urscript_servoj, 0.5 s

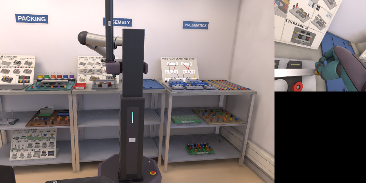R joints -74 82 -63 116 113 27 -26, 499 94 87, 0 0 -100, 89 -46 0, 0, tips 25 52 117, 19 55 123, 7 44 65, -10 42 58, -22 41 53. Torso joints 835. Base. Camera -1489 188 472, 96 -15 -25, -15 -99 3
servoj([-1.2977, 1.4381, -1.0975, 2.0188, 1.9679, 0.4706, -0.4589])
rq_move(255)
set_thumb([0.025, 0.052, 0.117])
set_index([0.019, 0.055, 0.123])
set_middle([0.007, 0.044, 0.065])
set_ring([-0.010, 0.042, 0.058])
set_little([-0.022, 0.041, 0.053])
set_torso([0.835])
set_base([0.000, 0.000, 0.0000])

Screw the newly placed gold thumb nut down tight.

servoj([-1.2991, 1.4245, -1.1036, 2.0259, 1.9521, 0.4726, -0.4573])
rq_move(171)
set_thumb([0.012, 0.011, 0.124])
set_index([0.015, 0.075, 0.126])
set_middle([0.007, 0.044, 0.073])
set_ring([-0.010, 0.041, 0.064])
set_little([-0.021, 0.038, 0.058])
set_base([0.000, 0.000, -0.0003])
